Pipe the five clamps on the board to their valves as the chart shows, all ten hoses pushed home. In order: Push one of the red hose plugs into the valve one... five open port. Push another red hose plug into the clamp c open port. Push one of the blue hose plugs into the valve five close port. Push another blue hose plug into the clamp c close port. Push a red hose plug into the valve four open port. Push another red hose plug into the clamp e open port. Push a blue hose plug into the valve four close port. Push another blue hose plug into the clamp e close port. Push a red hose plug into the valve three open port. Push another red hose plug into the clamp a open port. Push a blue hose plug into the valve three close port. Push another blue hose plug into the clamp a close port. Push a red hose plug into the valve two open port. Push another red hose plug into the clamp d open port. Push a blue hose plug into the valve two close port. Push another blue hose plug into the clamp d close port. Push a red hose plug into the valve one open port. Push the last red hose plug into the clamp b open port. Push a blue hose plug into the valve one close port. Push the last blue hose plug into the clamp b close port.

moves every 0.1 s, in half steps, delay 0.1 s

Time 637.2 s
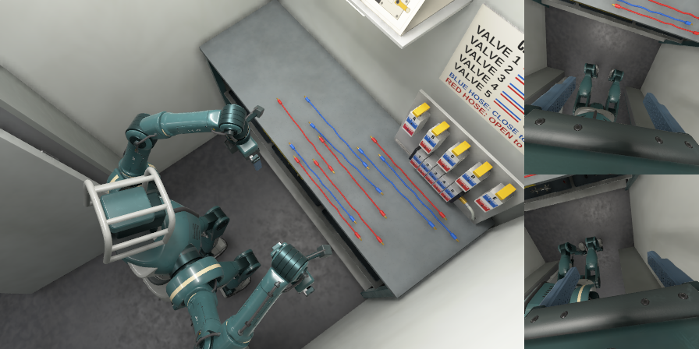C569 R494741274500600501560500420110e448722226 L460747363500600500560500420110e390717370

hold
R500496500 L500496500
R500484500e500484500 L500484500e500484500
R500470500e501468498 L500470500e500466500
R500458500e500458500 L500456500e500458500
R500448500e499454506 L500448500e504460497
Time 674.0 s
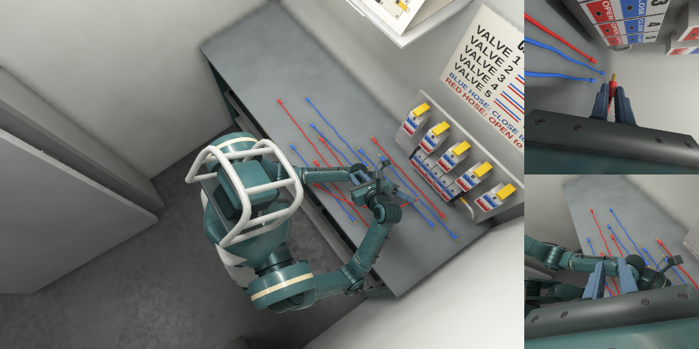C569 R546786356472559576594500534022e538812272 L604826342589523461509407466011e481824368

L579512490484482504500e562464480
L567512492489488503500e557464484
L551508492493492500500e544466491
L534504497e531476499
L519502499e520486502
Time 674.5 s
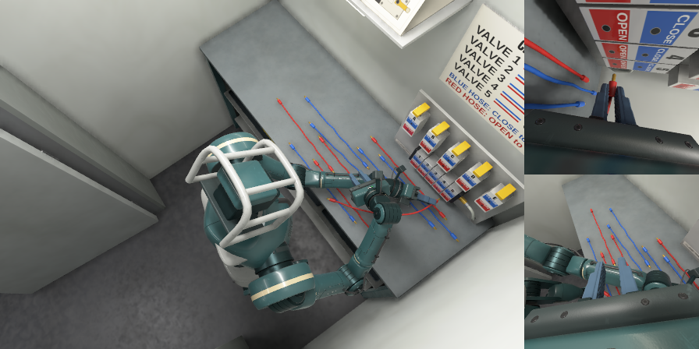C569 R546786356473559576594500534022e538812272 L620828340592521468514404477011e495815366

Le508494502
hold
hold
hold
hold
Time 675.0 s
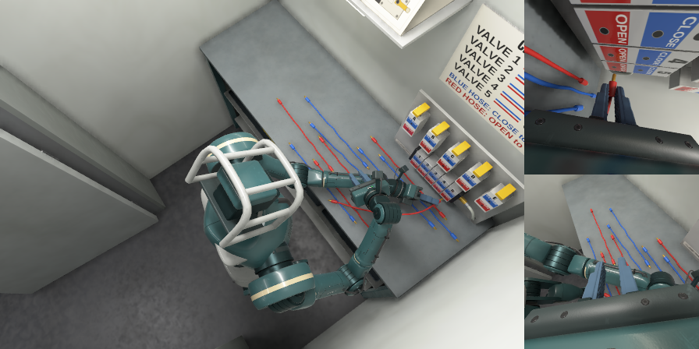C569 R546786356472559576594500534022e538812272 L621829340592521468514404477011e496814366

hold
hold
hold
hold
L503504502
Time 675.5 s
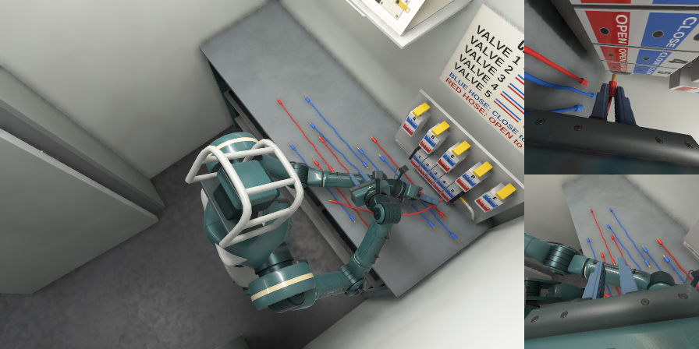C569 R546786356472559576594500534022e538812272 L621829340592521468514404476011e496814366

L505506503
L507504504
L507502504
L507500504
L507500504
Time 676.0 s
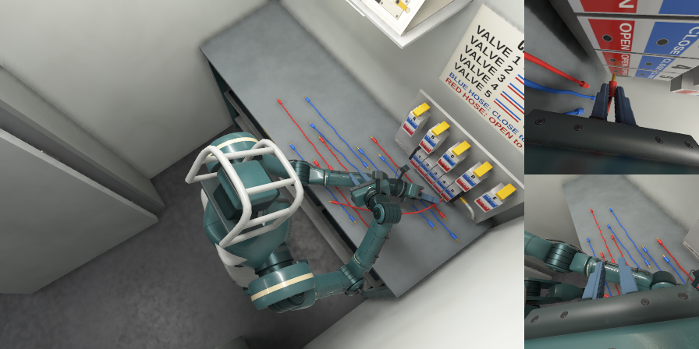C569 R546786356473559576594500534022e538812272 L623830341592521468514404476011e498813368

L509500505
L511500509
L514498512
L517502514
L519502515
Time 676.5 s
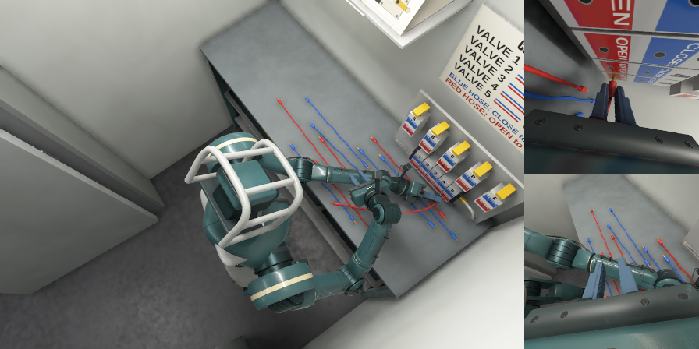C569 R546786356473559576594500534022e538812272 L625829343592521467514404476011e501810370

L518502517
L520500518
L516500516
L503500506
L497502498
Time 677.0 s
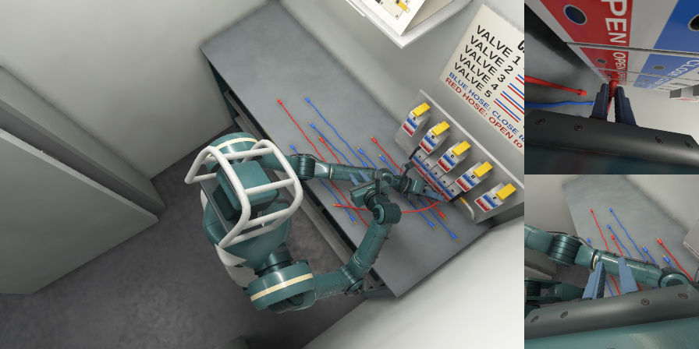C569 R546786356473559576594500534022e538812272 L626829344592521467514404476011e502808371

L495502497
hold
hold
hold
L497502498499500502513
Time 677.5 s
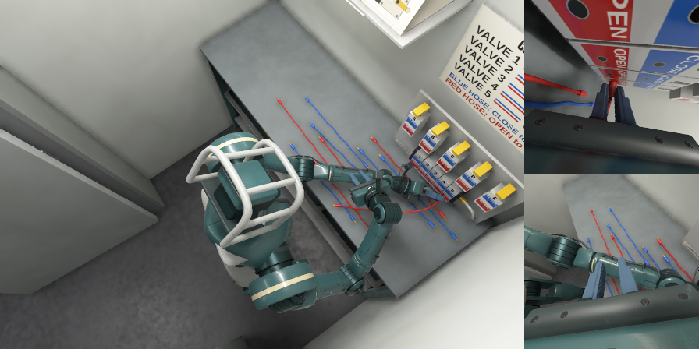C569 R546786356472559576594500534022e538812272 L626829344593521468514404476011e501809370

hold
L497500498500500500500
hold
L497500501
L490498501
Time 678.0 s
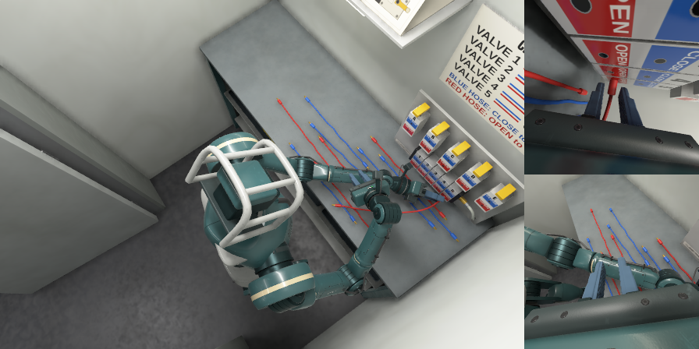C569 R546786356472559576594500534022e538812272 L626829343592521468514404477024e501810370

L479496504
L456490512
R500502500500498500511 L432488519
R496516495498492496500 L412484528500502500500
R490536490494484494500 L402480534503504499497
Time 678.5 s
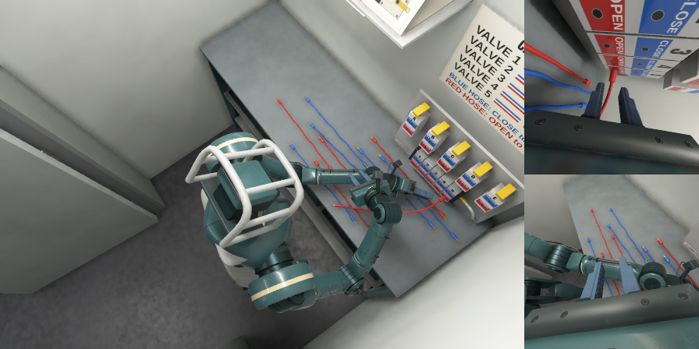C569 R546788355471560575593499536033e538812272 L611827347592522468514404476024e486822369

R482558483489472491500e503502474 L405482540511508497500
R478576478484462488500e513494461 L417488545520516498500
R479584476483458486500e516488461 L433494549527524497500
R480584475485458487500e512490470 L447496553532530496500
R478584474484458488500e516486472 L452498556537534496500
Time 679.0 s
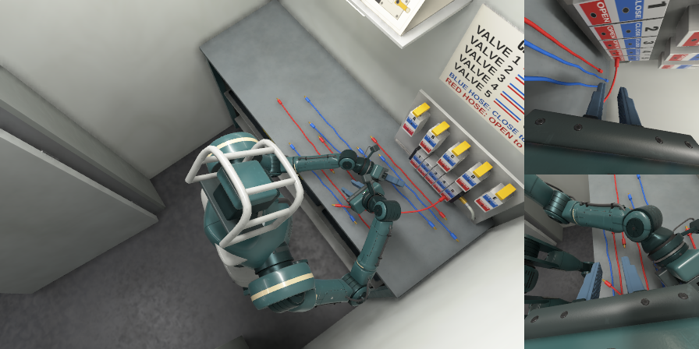C569 R540808350456572554575497566033e540811263 L589824360587527458507411456021e469826389

R479588476484462488500e512490479 L453500558539534497500
R485596482488468489500 L455500559539534497500e482456600
R487600486491474492500 L455500559539534497500
R492584491492482493500 L453500558537534496500
R497560494496490495500 L453502558537532496500
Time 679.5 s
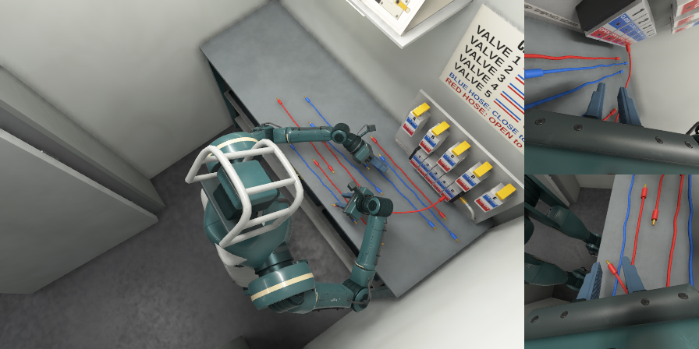C569 R536833345451581532553499585033e539812260 L576824376572543446486433427021e463815413

R499530497497496498500 L458502554534530497500
R500510500 L464500546532526497500
L473500535524518498500
R500500500 L483500522514512499500
L492502509
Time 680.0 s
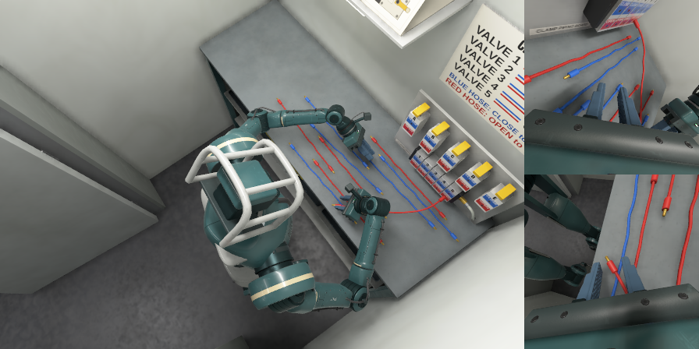C569 R536837345451582530552500586033e539812260 L567824387561556444468453418021e460808423

L498502503502502501500
hold
hold
R500514500500506500496
R500530500502512501500
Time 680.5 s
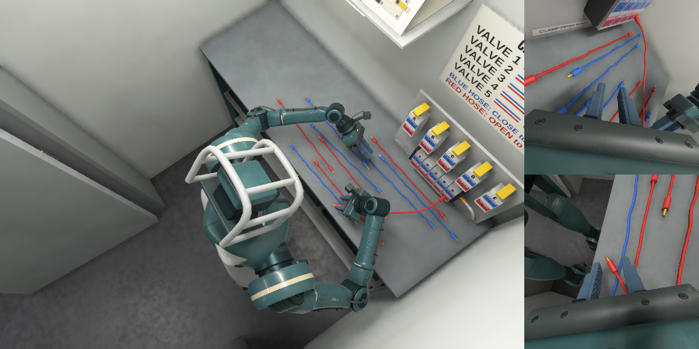C569 R536838345452582530553500585033e538813260 L567824388561557444468454418021e460807423

R500532500502510501500
R501526498
R500522500
R500520500
hold
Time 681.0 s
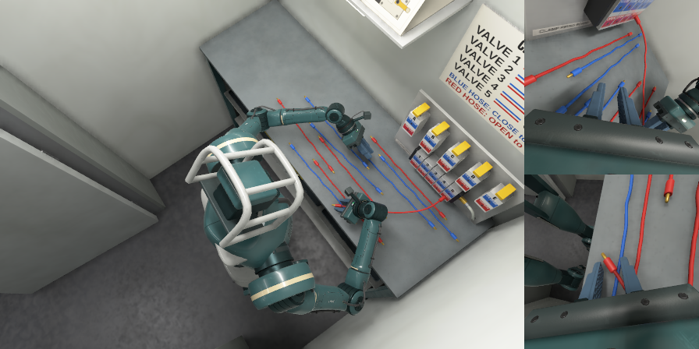C569 R536845344453581533557500582029e536815257 L567824388561557444468454417021e460807423

R500506500
R500506500498500499471
hold
hold
hold
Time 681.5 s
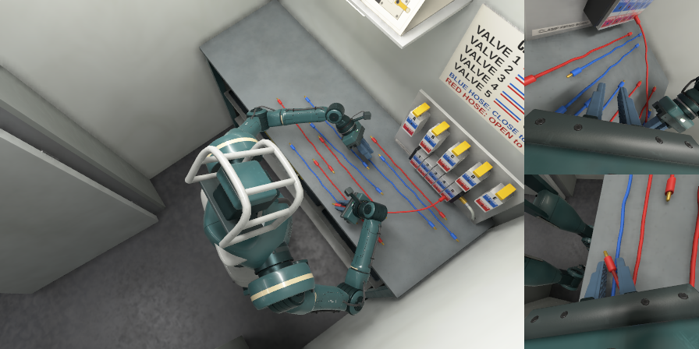C569 R536845344453582533557500582012e536815258 L567824388561557444468454417021e460807423

hold
hold
hold
hold
R499496502501502498500
R502484501
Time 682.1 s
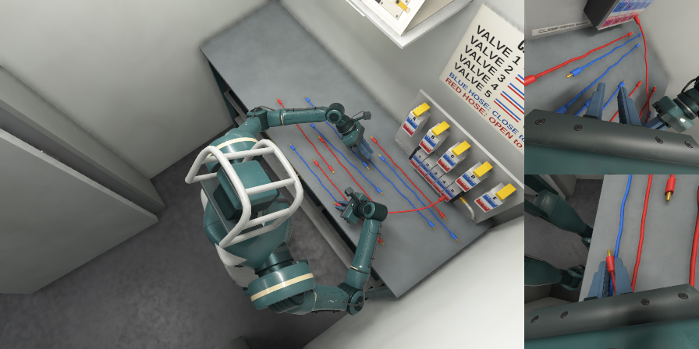C569 R536845344453582533557500582012e536815257 L567824388561557444468454418021e460807423

R510466503502508501500
R521452507505518503500 L499500497
R535448511510528503500 L495502485505506499500
R549448514514538503500 L488504468511514497500
R557450517516546504500 L483506444518522497500
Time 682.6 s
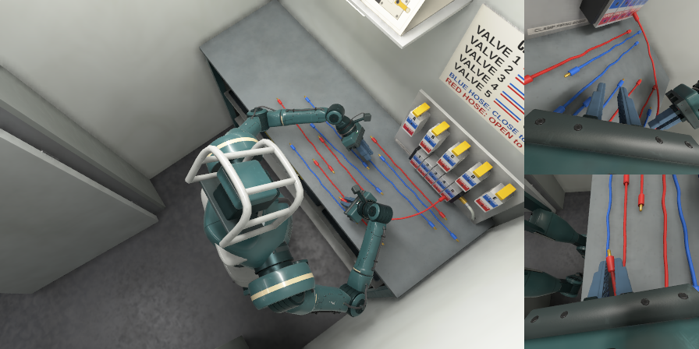C569 R544833347460578548573496568012e537814255 L565825384559558444463457417021e460807423

R561452519518550505500 L475510426524530495500
R563454520518550505500 L471510417527536493500
R563454520517550503500 L470512416529536494500
R563452520517550503500 L470512416529536494500
R564452518518550505500 L470512416528536495500
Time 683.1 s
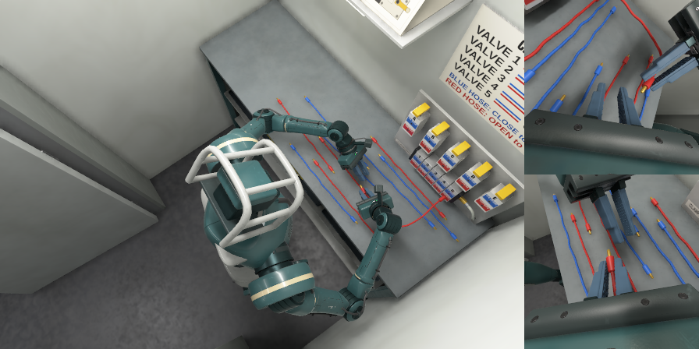C569 R561820352486567573596492525012e535815253 L558828362544570444436481426021e467808421

R565452514516552504500e490510517 L469516413528534495500
R565452512511552504500 L469522413525530496500
R565452507505552503500 L468532410521524496500
R567450504502552504500 L469540413515520497500
R569450500500554504500 L475534431510514499500
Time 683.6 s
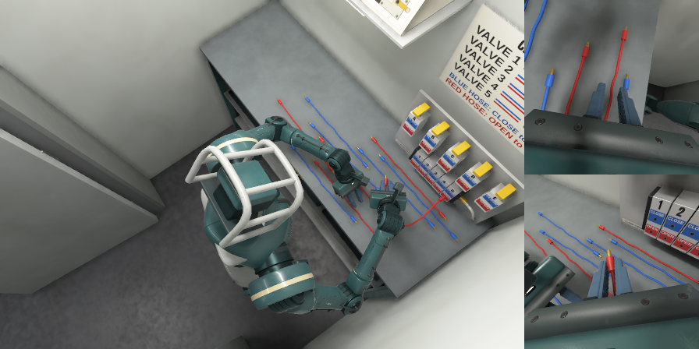C569 R579806355522560577597496476012e535815260 L550835338532580450418498443021e477811412

R568450498498554503500 L483524453505508499500
R568450498498554503500 L491512476503504499500
R568452498497552505500
R569460500494550506500
R569470500494546506500
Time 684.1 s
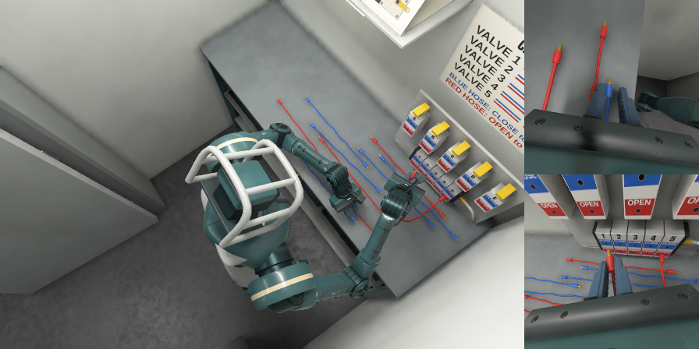C569 R598793355553564556573499432012e543807274 L548838331531582451415500447021e479813408

R563484503497538505500
R553496505498528503500
R536502505499514502500
R520504505499506502500
R508502502
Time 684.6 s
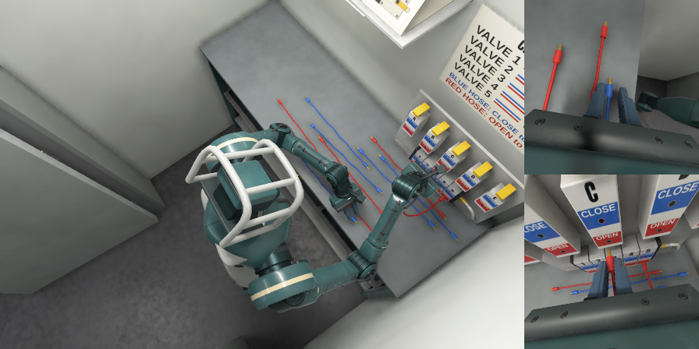C569 R611792356561567542556500417012e546800282 L548838331531582451416500446021e479813408

hold
hold
hold
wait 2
R505502503 L504514498500488500500
R510504506 L505526496500478500500
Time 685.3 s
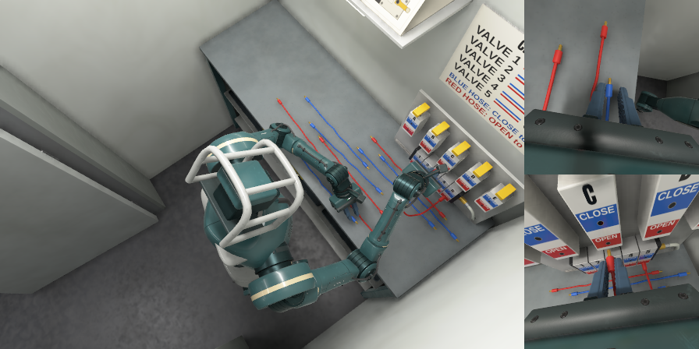C569 R611792357561568541556500417012e546800283 L548839331532582452418500443021e478813407

R512502507 L502530497500482500500
R510500506 L502530497500490500500
R509500508 L501528498
R509500508 L500522500
R510500506 L502512501
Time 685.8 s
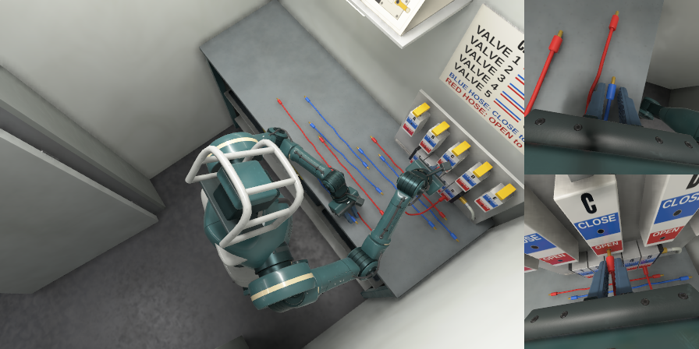C569 R614792358561568541556500417012e547798284 L549846331537582455423500436021e475816405

R509500508
hold
hold
R505500503 L500510500502500501479
hold
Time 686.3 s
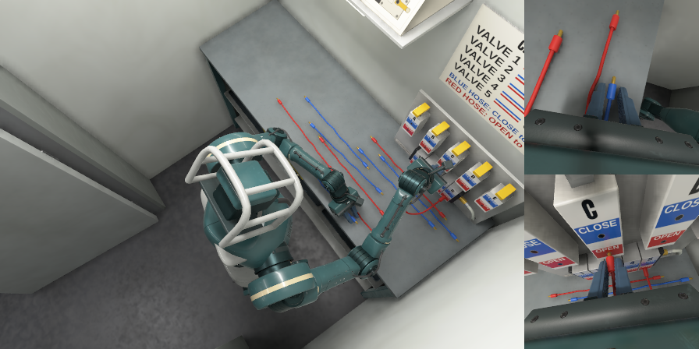C569 R615792359561568541556499417012e547797285 L548846330537582456423500436019e475816405

hold
hold
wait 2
R508500507
R513500510
R516502512
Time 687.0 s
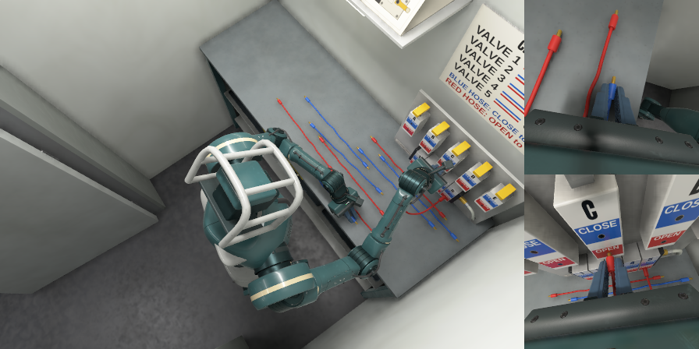C569 R615792359561568541556499417012e547796285 L548846330537582456423500436011e475816405

R520502514
R520502514
hold
R505502503
R497502498
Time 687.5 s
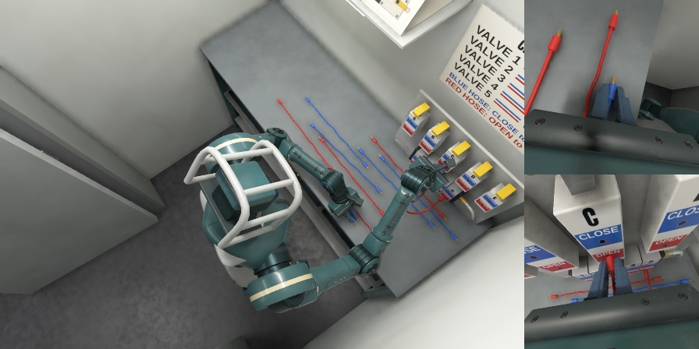C569 R616792360560569541556499417012e547796286 L548846330537582456423501436011e475816405

hold
R497502498
hold
hold
R497500498500498500513
hold
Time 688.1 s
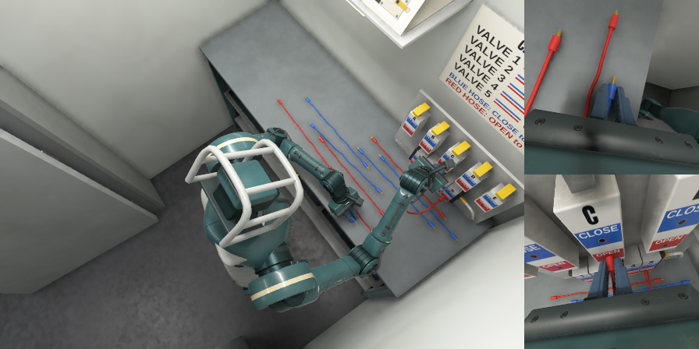C569 R616792360561567542556499417012e547797285 L548846330537582455423500436011e475816405

hold
hold
R496498495 L502504504
R485488489 L503496502
R485486489 L502490501e512486511
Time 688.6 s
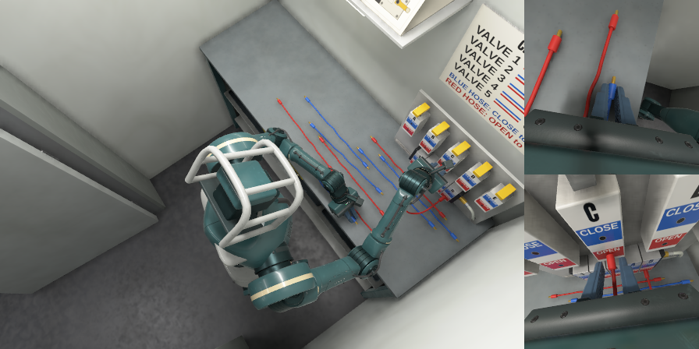C569 R615791359561567542557499418025e547798284 L549846331537582456423500436011e475816405

R491492495 Le525464533
Le534448545
Le538442542
L500500500499500502500e538440538
Le539438532
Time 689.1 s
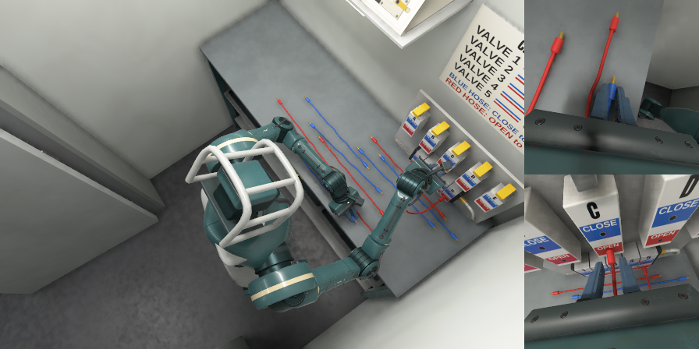C569 R613790358561567542557499418025e547798284 L549845330537582456423500436011e484803415

Le538436526
Le536436521
Le538434515
Le538432510
L500500500e537432503
